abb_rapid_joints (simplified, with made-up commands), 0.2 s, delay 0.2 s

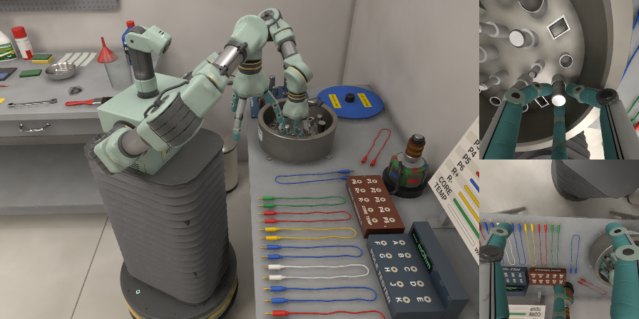R joints 126 12 -79 87 -105 137 123, 383 -8 1162, 0 0 -100, 0 100 0, 142, tips 0 -82 147, 71 41 147, -71 41 147. L joints -43 132 45 117 -91 85 11, 422 278 943, 1 0 -100, 95 -30 1, 23, tips 0 20 146, 17 -10 146, -17 -9 146. Torso joints 255. Base. Camera 754 -776 1707, -37 69 -63, 89 45 -2
T_ROB_R: MoveAbsJ [126.4,12.3,-79.2,87.4,-105.4,137.2,122.6], v10, fine, tool0;
T_ROB_R: g_MoveTo 142.1;
T_ROB_R: Set_thumb [0.0,-81.8,146.7];
T_ROB_R: Set_index [70.7,40.7,146.7];
T_ROB_R: Set_middle [-70.7,40.7,146.7];
T_ROB_L: MoveAbsJ [-42.8,132.0,45.0,117.4,-91.2,85.1,11.4], v10, fine, tool0;
T_ROB_L: g_MoveTo 23.5;
T_ROB_L: Set_thumb [0.0,20.4,145.6];
T_ROB_L: Set_index [17.0,-9.8,146.2];
T_ROB_L: Set_middle [-16.9,-9.2,145.8];
Set_torso [254.7];
Set_base [0.0,0.0,0.0];

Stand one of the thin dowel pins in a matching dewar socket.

T_ROB_R: MoveAbsJ [126.5,12.3,-79.2,87.4,-105.4,137.2,122.7], v10, fine, tool0;
T_ROB_L: MoveAbsJ [-41.0,132.3,45.2,116.5,-89.9,86.9,9.6], v40, fine, tool0;
T_ROB_L: g_MoveTo 22.9;
T_ROB_L: Set_thumb [0.0,19.3,145.7];
T_ROB_L: Set_index [17.4,-9.9,146.2];
T_ROB_L: Set_middle [-16.5,-9.1,145.5];
Set_base [0.0,0.1,0.0];
